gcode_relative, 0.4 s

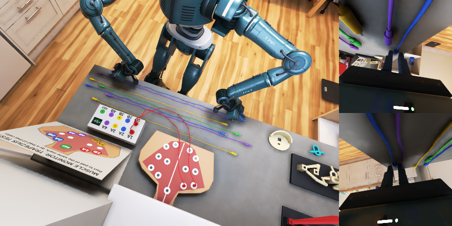R 420 -199 800, 22 -73 -64, 96 28 0, 15. L 210 538 800, -21 73 -64, -96 -28 0, 16. Base. Camera 747 370 1632, -36 -18 -92, -58 81 6

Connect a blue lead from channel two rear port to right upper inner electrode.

T1 G91 G1 X-0.8 Y-0.5 Z-5.7
T2 G91 G1 X-0.3 Y0.0 Z-5.6
